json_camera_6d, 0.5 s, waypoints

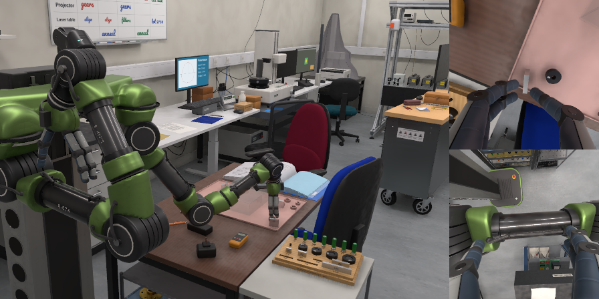R -352 40 936, -3 96 29, 88 17 -45, 126, tips 0 -75 146, 12 74 147, -12 74 147. L 211 268 1795, 5 98 18, 20 -19 96, 18, tips 0 18 145, 12 -17 147, -12 -17 147. Base. Camera 1586, 3 -96 -29
{"right": {"position": [-0.352, 0.040, 0.936], "rotation": [0.482, -0.243, 0.842, 0.875, 0.170, -0.452], "gripper": 0.126, "thumb": [0.000, -0.075, 0.146], "index": [0.012, 0.074, 0.147], "middle": [-0.012, 0.074, 0.147]}, "left": {"position": [0.211, 0.268, 1.795], "rotation": [-0.977, 0.014, 0.211, 0.205, -0.187, 0.961], "gripper": 0.018, "thumb": [0.000, 0.018, 0.145], "index": [0.012, -0.017, 0.147], "middle": [-0.012, -0.017, 0.147]}, "base": [0.000, 0.000, 0.000]}

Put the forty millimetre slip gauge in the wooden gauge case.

{"right": {"position": [-0.352, 0.040, 0.936], "rotation": [0.482, -0.242, 0.842, 0.875, 0.171, -0.452], "gripper": 0.126, "thumb": [0.000, -0.075, 0.146], "index": [0.012, 0.074, 0.147], "middle": [-0.012, 0.074, 0.147]}, "left": {"position": [0.210, 0.296, 1.805], "rotation": [-0.977, 0.014, 0.211, 0.204, -0.188, 0.961], "gripper": 0.018, "thumb": [0.000, 0.018, 0.145], "index": [0.012, -0.017, 0.147], "middle": [-0.012, -0.017, 0.146]}, "base": [0.000, 0.000, 0.000]}
